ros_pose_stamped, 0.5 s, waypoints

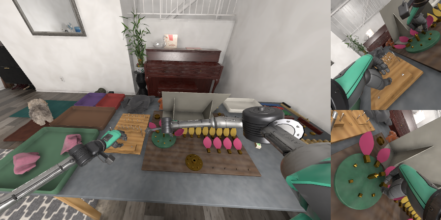R 544 -214 55, -3 -30 -95, 97 -25 4, 2, tips 15 35 124, 16 59 125, 7 45 63, -11 43 56, -22 42 50. L 545 74 80, 34 -25 -91, -72 55 -42, 15, tips 15 -31 125, 21 -62 126, 4 -62 126, -12 -62 122, -28 -65 109. Base. Camera 109 -27 591, 76 -25 -60, -30 -95 2
right_pose: {position: {x: 0.5435, y: -0.2141, z: 0.0548}, orientation: {x: 0.783, y: 0.604, z: -0.105, w: 0.109}}
right_gripper: {position: 0.0016}
right_thumb: {thumb_x: 0.0150, thumb_y: 0.0355, thumb_z: 0.1243}
right_index: {index_x: 0.0156, index_y: 0.0594, index_z: 0.1251}
right_middle: {middle_x: 0.0067, middle_y: 0.0448, middle_z: 0.0626}
right_ring: {ring_x: -0.0105, ring_y: 0.0428, ring_z: 0.0556}
right_little: {little_x: -0.0219, little_y: 0.0418, little_z: 0.0505}
left_pose: {position: {x: 0.5447, y: 0.0744, z: 0.0803}, orientation: {x: -0.431, y: 0.876, z: -0.191, w: 0.097}}
left_gripper: {position: 0.0154}
left_thumb: {thumb_x: 0.0152, thumb_y: -0.0315, thumb_z: 0.1246}
left_index: {index_x: 0.0210, index_y: -0.0620, index_z: 0.1257}
left_middle: {middle_x: 0.0041, middle_y: -0.0619, middle_z: 0.1255}
left_ring: {ring_x: -0.0125, ring_y: -0.0623, ring_z: 0.1217}
left_little: {little_x: -0.0276, little_y: -0.0645, little_z: 0.1091}
base: {forward: 0.0000, left: 0.0000, turn_left: 0.000}

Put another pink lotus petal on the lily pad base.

right_pose: {position: {x: 0.5446, y: -0.2157, z: 0.0527}, orientation: {x: 0.782, y: 0.604, z: -0.105, w: 0.109}}
right_gripper: {position: 0.0000}
right_thumb: {thumb_x: 0.0177, thumb_y: 0.0557, thumb_z: 0.1167}
right_index: {index_x: 0.0186, index_y: 0.0417, index_z: 0.1185}
right_middle: {middle_x: 0.0066, middle_y: 0.0448, middle_z: 0.0625}
right_ring: {ring_x: -0.0107, ring_y: 0.0431, ring_z: 0.0553}
right_little: {little_x: -0.0212, little_y: 0.0409, little_z: 0.0512}
left_pose: {position: {x: 0.5445, y: 0.0743, z: 0.0805}, orientation: {x: -0.431, y: 0.876, z: -0.191, w: 0.097}}
left_gripper: {position: 0.0153}
left_thumb: {thumb_x: 0.0152, thumb_y: -0.0316, thumb_z: 0.1246}
left_index: {index_x: 0.0210, index_y: -0.0616, index_z: 0.1257}
left_middle: {middle_x: 0.0041, middle_y: -0.0622, middle_z: 0.1255}
